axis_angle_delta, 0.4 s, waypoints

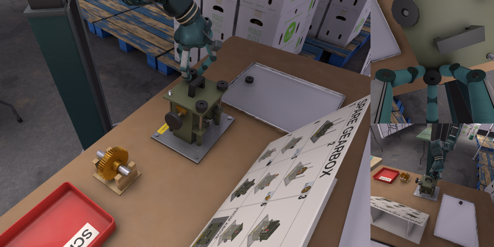R 263 -287 163, 0 1 -100, -100 10 0, 29, tips 0 -22 149, 20 12 150, -19 11 150. Base. Camera 120 -893 571, 14 69 -70, 98 -19 1

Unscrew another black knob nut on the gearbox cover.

position: 0.0 0.0 0.0; rotation: -0.01 0.00 -1.00 41.0; gripper: 2.6; thumb: 0.0 0.3 -0.1; index: 0.0 0.0 0.0; middle: 0.2 -0.1 0.0
base: 0.0 0.0 0.0
